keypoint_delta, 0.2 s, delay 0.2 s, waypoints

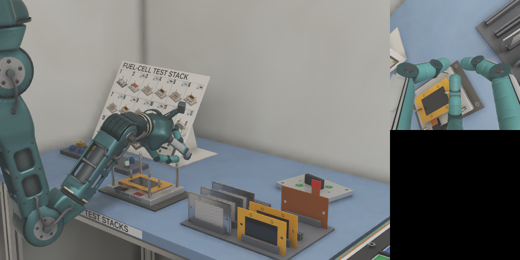R -36 503 1544, 55 67 51, -12 66 -74, 20, tips 0 -18 152, 16 9 153, -16 9 152. Base. Camera 641, 0 27 96, 100 0 0

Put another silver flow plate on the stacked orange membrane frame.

R549478500480555446472532444t500501499i500500499m500500500 B500500500
